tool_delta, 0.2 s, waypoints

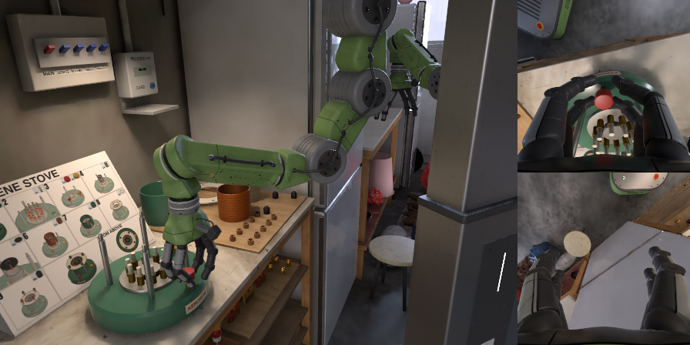R 499 271 1382, 0 100 0, -91 0 -41, 126, tips 18 -74 147, 18 74 147, -18 74 147, -18 -74 147. L -158 453 671, 0 100 0, -65 0 -76, 19, tips 19 17 147, 18 -17 147, -18 -19 147, -18 19 147. Base. Camera 542, -1 33 95, 100 4 0

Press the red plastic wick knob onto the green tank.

R500500500 L500500501500500500501t500500500i500500500m500529487r500470487 B500500500
